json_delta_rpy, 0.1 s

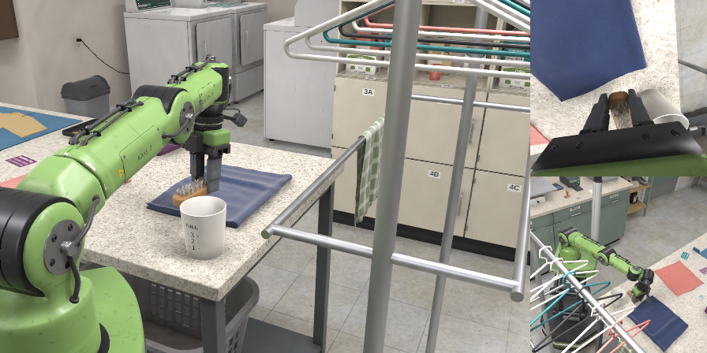R 318 461 955, -9 -8 -99, 55 -83 2, 35. Camera 117 -558 1411, 29 87 -39, 95 -31 0

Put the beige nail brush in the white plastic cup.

{"arm": {"position": {"x": 0.0, "y": -3.5, "z": 10.2}, "rotation": {"roll": -0.8, "pitch": -3.2, "yaw": -3.1}, "grip": 0.27}}
